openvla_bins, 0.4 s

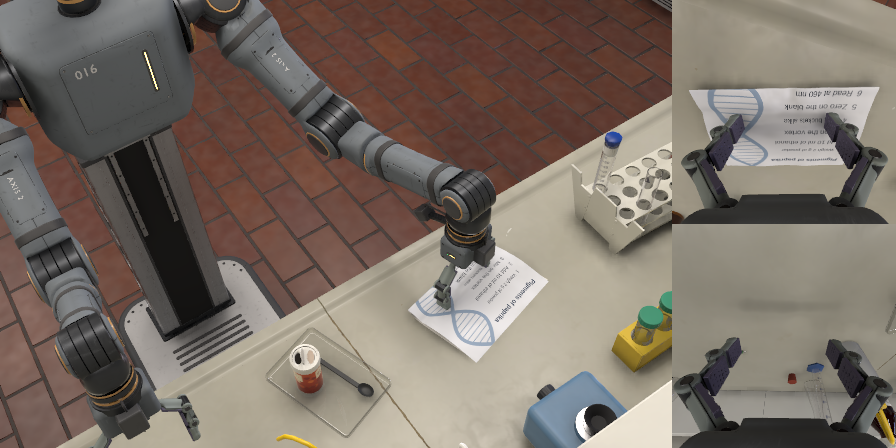R -249 325 1068, 22 78 59, 84 -46 29, 106. L 222 103 1338, 10 64 76, 67 -61 42, 102. Camera 2029, -8 -63 -78

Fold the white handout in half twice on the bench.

128 128 128 128 128 128 255 130 133 133 130 127 129 244
